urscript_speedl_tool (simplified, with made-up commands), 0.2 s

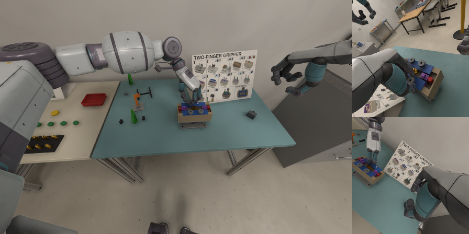R 382 260 347, 1 100 0, -26 0 97, 13, tips 24 34 133, 26 82 135, 9 54 93. L 68 428 467, 2 100 0, -86 2 51, 17, tips 22 -39 153, 34 -76 154, 9 -77 154. Base. Head 11 51. Camera 560, 0 77 63, 100 0 0

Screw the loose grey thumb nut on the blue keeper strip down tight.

right: speedl(in_tool([0.000, 0.000, 0.000, 0.00, 0.00, 0.00]), a=5)
right: rq_move(225)
right: set_thumb([0.000, 0.000, 0.000])
right: set_index([0.000, 0.000, 0.000])
right: set_middle([0.000, 0.000, 0.000])
left: speedl(in_tool([0.001, 0.000, 0.003, 0.00, 0.03, 2.02]), a=5)
left: rq_move(252)
left: set_thumb([0.002, -0.009, -0.005])
left: set_index([-0.002, 0.008, -0.002])
left: set_middle([0.001, 0.008, -0.005])
set_base([0.000, 0.000, 0.00])
set_head([0.00, 0.00])
